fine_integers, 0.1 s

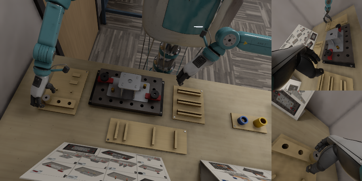R 451 -561 43, -1 0 -100, 95 -32 -1, 63, tips 15 4 125, 21 83 126, 4 82 125. L 326 27 184, 0 0 -100, -70 72 0, 26, tips 15 -26 124, 23 -67 125, 7 -67 125. Base. Camera 766 -187 800, -49 2 -87, -12 99 10
45054,-56150,4298,-25523,-18252,89,6308,1488,447,12489,2063,8284,12555,387,8226,12527,32636,2669,18429,11847,-29068,0,2648,1481,-2598,12419,2324,-6746,12528,683,-6746,12531,0,0,0

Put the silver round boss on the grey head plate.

45045,-56155,4303,-25527,-18251,94,5254,1488,1347,12489,2064,8042,12548,385,8002,12515,32641,2670,18426,11872,-29043,-18,2670,1485,-2571,12414,2322,-6751,12526,681,-6752,12528,-1,-22,-3
